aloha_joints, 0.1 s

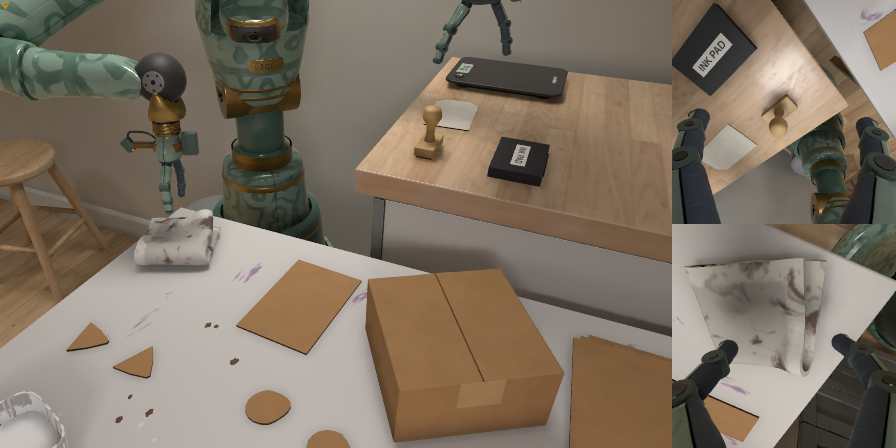R joints 29 65 -58 140 -139 88 89, 255 -194 65, 16 -6 -98, -92 36 -17, 56, tips 0 -33 96, 0 34 97. L joints 132 44 -125 100 115 -79 136, 409 180 284, 0 0 -100, 0 -100 0, 83, tips 0 50 96, 0 -49 97. Torso joints 371. Camera 972 -226 477, -77 31 -56, 37 93 1
[2.308, 0.771, -2.185, 1.754, 2.004, -1.386, 2.368, 1.00, 0.000, 0.050, 0.096, 0.000, -0.049, 0.097, 0.502, 1.143, -1.019, 2.436, -2.417, 1.535, 1.551, 0.67, 0.000, -0.033, 0.096, 0.000, 0.034, 0.097, 0.371]

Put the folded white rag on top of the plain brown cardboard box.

[2.308, 0.771, -2.185, 1.754, 2.004, -1.386, 2.368, 1.00, 0.000, 0.050, 0.096, 0.000, -0.049, 0.097, 0.470, 1.128, -1.042, 2.398, -2.467, 1.498, 1.545, 0.61, 0.000, -0.027, 0.096, 0.000, 0.030, 0.097, 0.371]
